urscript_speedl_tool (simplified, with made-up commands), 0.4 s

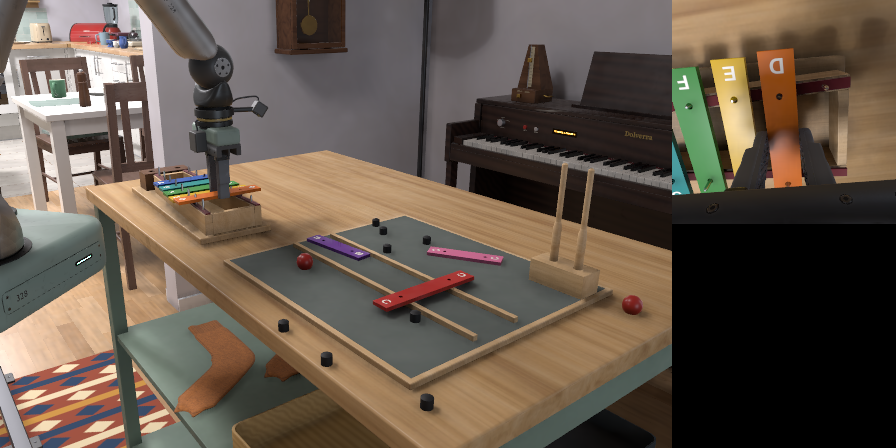R -218 309 1100, 0 100 0, 56 0 -83, 27. Base. Camera 1186, 0 32 95, 100 0 0

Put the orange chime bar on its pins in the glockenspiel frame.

speedl(in_tool([0.003, -0.001, 0.019, 0.00, 0.00, 0.00]), a=5)
rq_move(254)
set_base([0.000, 0.000, 0.000])
